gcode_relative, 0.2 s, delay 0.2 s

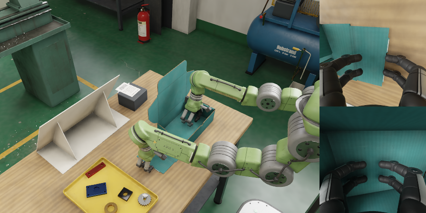R 583 0 3, 1 16 -99, -3 99 16, 24, tips 19 -20 130, 18 20 131, -18 20 130, -18 -21 131. L 573 301 7, 2 -28 -96, -3 96 -28, 47, tips 19 33 131, 18 -30 130, -18 -30 130, -18 32 131. Base. Camera 74 871 1018, 47 -57 -67, -77 -63 0

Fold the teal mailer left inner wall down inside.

T1 G91 G1 X0.0 Y0.0 Z0.0 A0.0 B0.0 C0.0 S28.0
T1 M100 (thumb) -0.1 1.0 0.0
T2 G91 G1 X-0.7 Y-0.1 Z3.5 A-0.8 B0.1 C-0.1 S31.7
T2 M100 (thumb) 0.8 -1.1 0.1
